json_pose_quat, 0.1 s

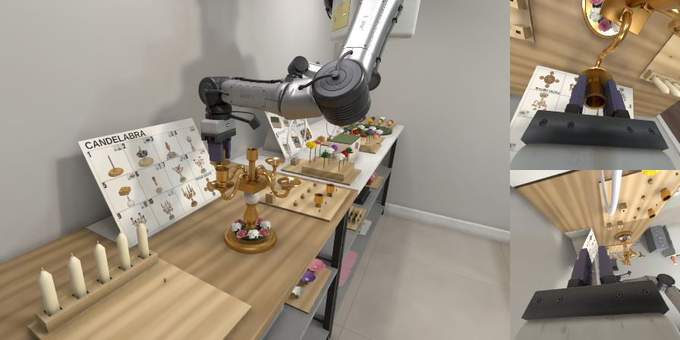R 222 -255 300, 28 49 -82, -86 50 0, 15. L 440 271 220, -2 2 -100, 40 92 1, 29. Base. Camera 333 1071 473, 1 -94 -34, -100 -2 2
{"right": {"position": [0.222, -0.255, 0.300], "rotation": [0.258, -0.476, 0.827, 0.150], "gripper": 0.015}, "left": {"position": [0.440, 0.271, 0.220], "rotation": [0.014, -0.204, -0.979, -0.008], "gripper": 0.029}, "base": [0.000, 0.000, 0.000]}

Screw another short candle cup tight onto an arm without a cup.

{"left": {"rotation": [0.015, -0.204, -0.979, -0.010], "gripper": 0.026}}
